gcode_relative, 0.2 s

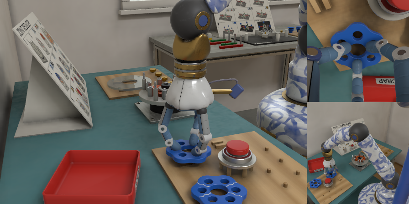R 504 133 40, 1 0 -100, 77 64 0, 29, tips 0 -21 144, 20 11 145, -21 11 145. Base. Camera 758 666 361, -30 -88 -36, -94 33 -3

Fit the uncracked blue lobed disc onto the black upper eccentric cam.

G91 G1 X-0.3 Y-0.3 Z9.5 A0.0 B0.0 C0.0 S13.6
